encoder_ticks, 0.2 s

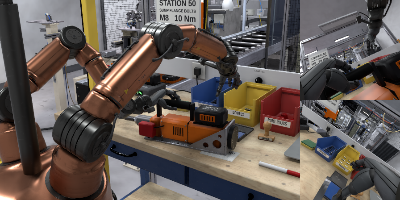R joints -9 47 -26 67 41 28 -32, 700 -199 206, 12 30 -95, 99 -4 12, 81, tips 13 -10 103, 18 89 104, 3 90 105, -11 90 102. L joints 0 57 19 115 -4 -72 -10, 580 -57 154, 66 -48 -57, -69 -12 -71, 24, tips 13 -22 104, 18 -60 105, 3 -59 105, -11 -55 102. Torso joints 179. Camera -472 -811 619, 72 61 -33, 63 -77 -4
1950,2588,1751,2806,2510,2370,1686,81,13,-10,103,18,89,104,3,90,105,-11,90,102,2048,2694,2262,3362,2001,1232,1935,24,13,-22,104,18,-60,105,3,-59,105,-11,-55,102,179

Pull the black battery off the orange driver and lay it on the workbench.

1948,2497,1779,2958,2489,2335,1590,81,12,-11,104,18,89,104,3,90,105,-11,90,102,2049,2695,2262,3363,2001,1230,1935,9,16,-52,91,17,-40,99,3,-50,102,-10,-50,100,180
